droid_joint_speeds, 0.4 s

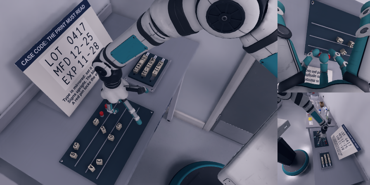R joints -23 52 91 -2 42 -49, 580 210 77, -7 -6 -100, 29 96 -7, 92, tips 0 -119 127, 112 -36 129, 13 18 147, 13 -17 94, -21 -7 146. Torso joints 855. Base. Camera 194 454 849, 41 -37 -83, -66 -75 0

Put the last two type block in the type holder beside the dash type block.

[-0.32, 0.13, -0.18, -0.10, 0.01, -0.90, 0.42, 0.000, 0.000, 0.000, 0.000, 0.000, 0.000, 0.000, 0.000, 0.000, 0.000, 0.000, 0.000, 0.000, 0.000, 0.000, 0.000, 0.000, 0.000, 0.000]
